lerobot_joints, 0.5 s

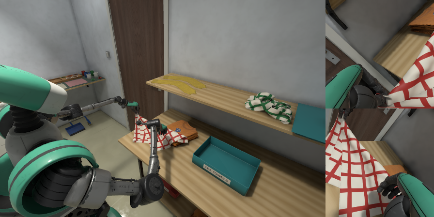R joints 50 26 -48 92 36 -68 20, 581 -52 116, 4 2 -100, 90 44 5, 56, tips 15 11 125, 21 82 126, 4 82 125, -12 82 122, -28 84 109. L joints 59 37 -45 49 82 -39 -34, 707 328 88, 23 -10 -97, -90 36 -25, 0, tips 14 -42 125, 22 -48 125, 2 -47 125, -13 -47 122, -28 -48 109. Torso joints 278. Base. Camera 45 -592 786, 63 59 -51, 67 -74 -1
{"right_j1.pos": 50.1, "right_j2.pos": 25.6, "right_j3.pos": -48.1, "right_j4.pos": 91.7, "right_j5.pos": 36.0, "right_j6.pos": -67.7, "right_j7.pos": 20.2, "right_grip.pos": 58, "right_thumb_x.pos": 14.9, "right_thumb_y.pos": 11.1, "right_thumb_z.pos": 124.9, "right_index_x.pos": 21.0, "right_index_y.pos": 82.1, "right_index_z.pos": 125.5, "right_middle_x.pos": 3.8, "right_middle_y.pos": 82.2, "right_middle_z.pos": 125.3, "right_ring_x.pos": -12.5, "right_ring_y.pos": 82.1, "right_ring_z.pos": 121.5, "right_little_x.pos": -27.7, "right_little_y.pos": 84.1, "right_little_z.pos": 109.0, "left_j1.pos": 59.2, "left_j2.pos": 37.3, "left_j3.pos": -45.4, "left_j4.pos": 48.7, "left_j5.pos": 81.9, "left_j6.pos": -38.9, "left_j7.pos": -33.7, "left_grip.pos": 0, "left_thumb_x.pos": 13.8, "left_thumb_y.pos": -41.7, "left_thumb_z.pos": 124.7, "left_index_x.pos": 21.7, "left_index_y.pos": -48.2, "left_index_z.pos": 125.0, "left_middle_x.pos": 2.3, "left_middle_y.pos": -46.7, "left_middle_z.pos": 125.5, "left_ring_x.pos": -12.6, "left_ring_y.pos": -47.1, "left_ring_z.pos": 121.5, "left_little_x.pos": -27.6, "left_little_y.pos": -48.4, "left_little_z.pos": 109.2, "t1.pos": 277.8, "forward.pos": 0.0, "left.pos": 0.0, "turn_left.pos": 0.0}

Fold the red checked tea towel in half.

{"right_j1.pos": 45.3, "right_j2.pos": 25.0, "right_j3.pos": -50.6, "right_j4.pos": 91.7, "right_j5.pos": 32.0, "right_j6.pos": -64.5, "right_j7.pos": 22.1, "right_grip.pos": 58, "right_thumb_x.pos": 14.9, "right_thumb_y.pos": 11.2, "right_thumb_z.pos": 124.9, "right_index_x.pos": 21.3, "right_index_y.pos": 82.4, "right_index_z.pos": 125.5, "right_middle_x.pos": 3.8, "right_middle_y.pos": 81.7, "right_middle_z.pos": 125.9, "right_ring_x.pos": -12.5, "right_ring_y.pos": 82.1, "right_ring_z.pos": 121.5, "right_little_x.pos": -27.3, "right_little_y.pos": 84.9, "right_little_z.pos": 109.5, "left_j1.pos": 59.2, "left_j2.pos": 37.3, "left_j3.pos": -45.4, "left_j4.pos": 48.6, "left_j5.pos": 81.9, "left_j6.pos": -39.0, "left_j7.pos": -33.8, "left_grip.pos": 1, "left_thumb_x.pos": 18.6, "left_thumb_y.pos": -74.5, "left_thumb_z.pos": 108.2, "left_index_x.pos": 18.5, "left_index_y.pos": -30.1, "left_index_z.pos": 116.6, "left_middle_x.pos": 4.9, "left_middle_y.pos": -38.4, "left_middle_z.pos": 120.7, "left_ring_x.pos": -12.5, "left_ring_y.pos": -47.1, "left_ring_z.pos": 121.1, "left_little_x.pos": -27.5, "left_little_y.pos": -48.4, "left_little_z.pos": 109.2, "t1.pos": 277.8, "forward.pos": -0.1, "left.pos": 0.0, "turn_left.pos": 0.0}
